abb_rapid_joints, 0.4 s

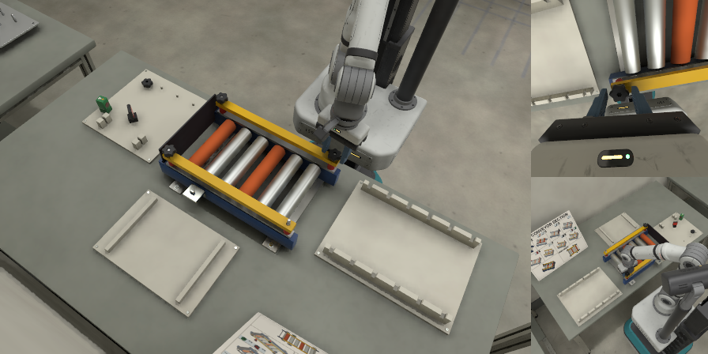R joints -21 -8 139 0 48 26, 328 101 951, 2 0 -100, -9 -100 0, 43. Torso joints 416. Base. Camera 910 269 1722, -46 -29 -84, -56 83 2
MoveAbsJ [-20.8,-8.4,139.3,-0.3,48.3,26.0], vmax, fine, tool0;
g_MoveTo 43.1;
Set_torso [416.2];
Set_base [0.0,0.0,0.0];

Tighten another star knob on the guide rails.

MoveAbsJ [-20.1,-8.2,139.1,0.9,48.4,-30.8], vmax, fine, tool0;
